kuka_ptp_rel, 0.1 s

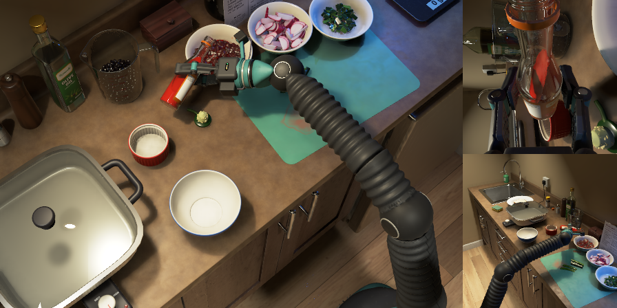R joints 1 20 65 62 45 14, 791 137 1004, 74 62 -27, -9 -31 -95, 45. Torso joints 155. Camera 102 584 2181, 35 -30 -89, -64 -77 0

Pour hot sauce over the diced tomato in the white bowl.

PTP_REL {A1 -0.54, A2 -0.14, A3 -0.61, A4 -3.64, A5 -0.34, A6 -0.50}
GRIP(34.9)
